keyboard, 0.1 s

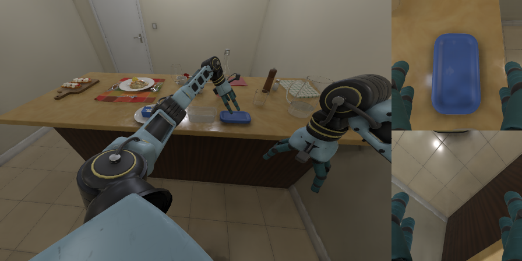R 276 329 211, 0 100 0, -64 0 77, 112, tips 19 -66 131, 19 66 131, -19 66 131, -19 -66 131. L 195 354 611, 58 81 -6, -9 0 -100, 112, tips 19 67 132, 19 -66 131, -19 -66 131, -19 66 131. Camera 458, 0 67 74, 100 0 0

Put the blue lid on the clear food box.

L> d7 f6 s1
